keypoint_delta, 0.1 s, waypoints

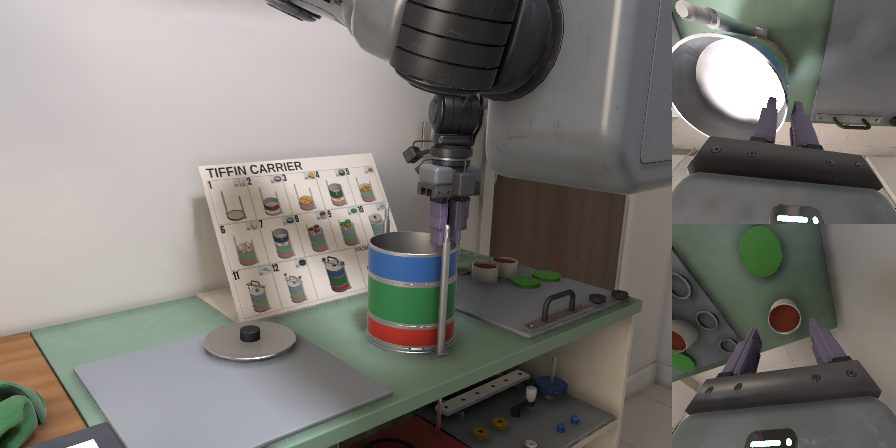R 292 329 1447, 0 100 0, -43 0 91, 68. L 188 249 976, -2 100 -1, 88 2 48, 22. Base. Camera 414, 0 23 97, 100 -1 0

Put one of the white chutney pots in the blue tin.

R501513501499501500500501500 L493478495501500502492499497 B500500500
